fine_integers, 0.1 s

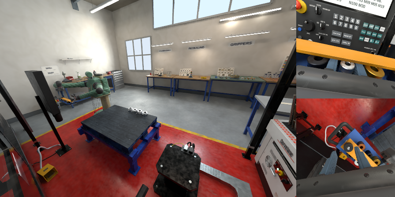R 717 61 992, 15 5 -99, -85 52 -10, 46. L 735 264 918, 100 0 9, 1 -100 -1, 31. Base. Camera 1288 2333 1537, -77 -51 -39, -53 85 -5
71660,6073,99179,-14673,25961,-463,4580,73529,26381,91776,-21085,18,-23181,3092,0,0,0

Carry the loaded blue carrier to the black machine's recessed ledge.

71816,7125,98307,-17158,25171,-517,4580,73528,26377,92396,-21034,-14,-23259,3091,-1,-1,2
